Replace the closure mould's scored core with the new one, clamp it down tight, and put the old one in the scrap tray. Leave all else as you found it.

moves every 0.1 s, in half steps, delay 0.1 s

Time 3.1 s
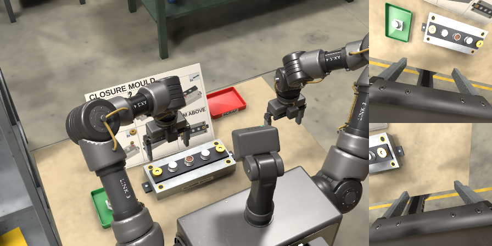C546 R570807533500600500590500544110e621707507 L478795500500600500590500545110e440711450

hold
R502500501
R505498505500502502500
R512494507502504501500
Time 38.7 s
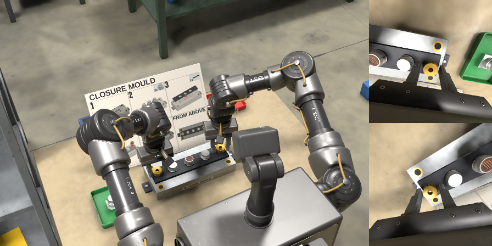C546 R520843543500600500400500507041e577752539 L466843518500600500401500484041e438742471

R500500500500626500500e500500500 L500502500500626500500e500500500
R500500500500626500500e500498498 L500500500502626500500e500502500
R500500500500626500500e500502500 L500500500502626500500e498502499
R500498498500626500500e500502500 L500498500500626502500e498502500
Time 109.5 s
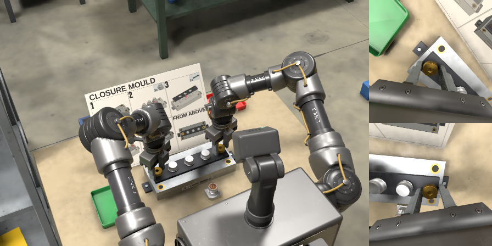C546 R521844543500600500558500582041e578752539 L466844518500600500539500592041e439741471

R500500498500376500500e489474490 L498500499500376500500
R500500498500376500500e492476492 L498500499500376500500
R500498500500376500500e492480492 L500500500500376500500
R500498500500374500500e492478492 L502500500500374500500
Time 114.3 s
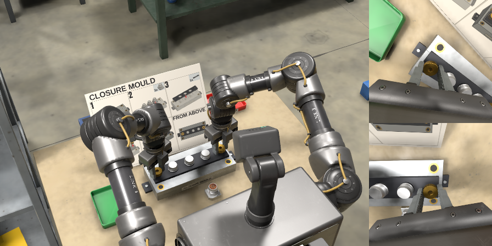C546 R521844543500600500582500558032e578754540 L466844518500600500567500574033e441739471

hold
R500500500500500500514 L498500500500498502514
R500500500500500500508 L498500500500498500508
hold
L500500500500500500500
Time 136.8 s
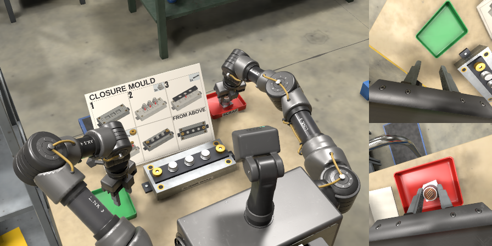C546 R529852615488594532593500536033e569773541 L442825480500600500555500584046e409725436

hold
hold
R500502500500500500519
hold
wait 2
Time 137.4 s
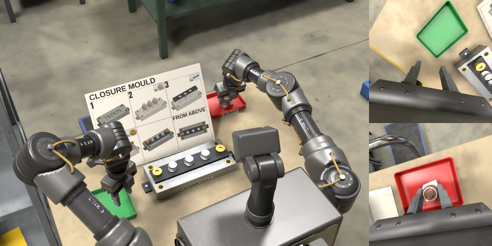C546 R529852615488594532593500536052e569774541 L442825480500600500555500584046e409725436

hold
hold
R500492498
R500480498
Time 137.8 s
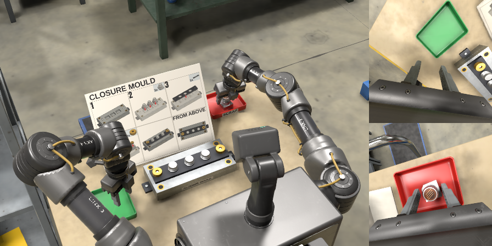C546 R529852615488594532593500536052e569774541 L442826480500600500555500584046e409725436

R501458498
R503436497e512452499
R508426484500500500505e531438501
R515428461e562434501
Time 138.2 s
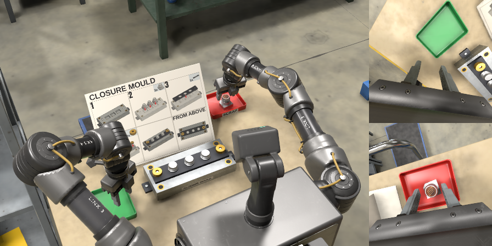C546 R529843615488594532593500536052e572765541 L442826480500600500555500584046e409725436

R528440438
R538452419
R543458407
R543464407498500500500
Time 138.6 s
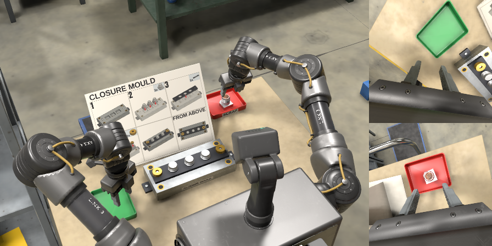C546 R536830599488594533593500536057e593754541 L442825480500600500555500584046e409725436

R536472421498500500503e573472488
R526480440
R516490465
R507496486
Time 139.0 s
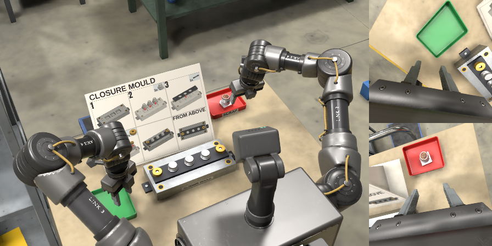C546 R542825586487594533593500536060e605750539 L442825480500600500555500584046e409725436

hold
hold
hold
hold
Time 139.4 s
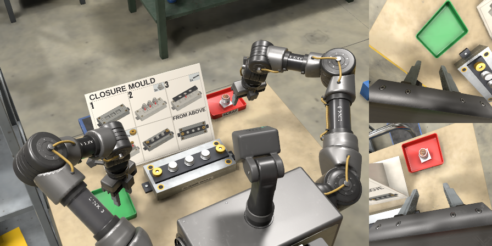C546 R542825586487594532593500536060e605750539 L442826480500600500555500584046e409725436

hold
hold
hold
hold
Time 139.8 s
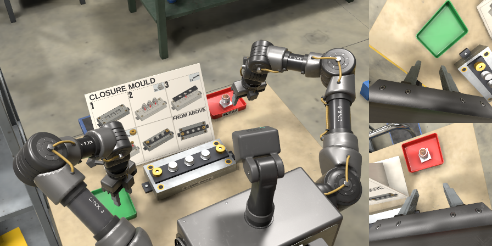C546 R542825586487594532593500536060e605750539 L442825480500600500555500584046e409725436

hold
hold
hold
hold
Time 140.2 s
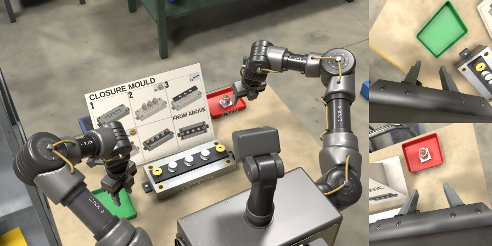C546 R542825586487594532593500536060e605750539 L442825480500600500555500584046e409725436

done
